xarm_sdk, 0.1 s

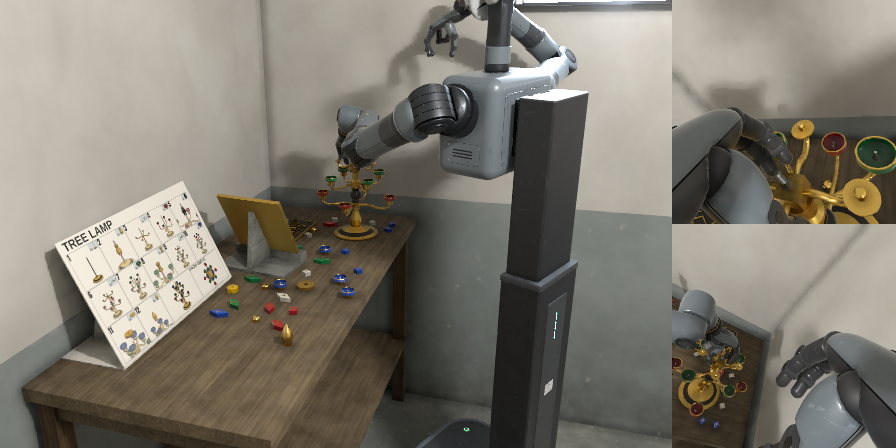R 422 -291 643, 0 1 -100, 99 16 1, 58, tips 17 10 123, 27 84 124, 6 84 124, -13 40 66. L 674 -146 263, -10 -18 -98, -90 44 1, 53, tips 17 -12 123, 27 -82 125, 6 -81 124, -13 -42 63. Base. Camera -783 1437 810, 66 -67 -34, -72 -69 -2
right.set_servo_cartesian([422.3, -291.0, 642.5, 179.6, -0.6, 99.1])
right.set_gripper_position(509)
right.move_thumb(17.0, 9.7, 123.4)
right.move_index(26.9, 83.5, 124.5)
right.move_middle(5.6, 84.0, 124.2)
right.move_ring(-13.1, 40.1, 66.2)
left.set_servo_cartesian([674.1, -146.1, 263.1, 179.6, -11.8, -116.0])
left.set_gripper_position(467)
left.move_thumb(16.8, -12.4, 123.4)
left.move_index(26.8, -82.0, 124.5)
left.move_middle(5.6, -81.4, 124.5)
left.move_ring(-13.3, -41.5, 62.5)
base.move(0.0, 0.0, 0.0)

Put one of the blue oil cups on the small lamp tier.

right.set_servo_cartesian([422.1, -290.7, 642.7, 179.6, -0.6, 99.1])
right.set_gripper_position(507)
right.move_thumb(16.9, 10.4, 123.4)
right.move_index(27.1, 83.0, 124.4)
right.move_middle(5.6, 84.1, 124.2)
right.move_ring(-13.2, 39.9, 65.8)
left.set_servo_cartesian([675.4, -144.5, 271.4, 179.6, -11.8, -116.0])
left.set_gripper_position(469)
left.move_thumb(16.9, -11.5, 123.3)
left.move_index(27.1, -81.4, 124.7)
left.move_middle(5.6, -81.4, 124.4)
left.move_ring(-13.4, -40.9, 65.6)
